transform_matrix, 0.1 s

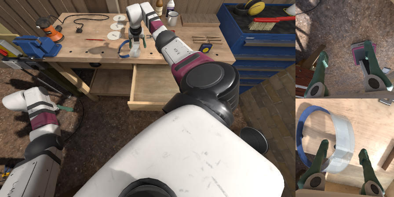R 604 -426 934, 21 -18 -96, -65 -76 0, 86. L 562 212 819, 0 0 -100, 0 -100 0, 100. Camera 96 -43 1383, 32 -30 -90, -69 -73 0
right matrix: 0.732 -0.649 0.206 0.604 -0.625 -0.761 -0.177 -0.426 0.272 0.000 -0.962 0.934; gripper: 0.086
left matrix: 1.000 0.001 0.000 0.562 0.001 -1.000 0.000 0.212 0.000 0.000 -1.000 0.819; gripper: 0.100

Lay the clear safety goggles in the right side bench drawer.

right matrix: 0.731 -0.649 0.210 0.605 -0.624 -0.761 -0.178 -0.426 0.275 -0.001 -0.961 0.930
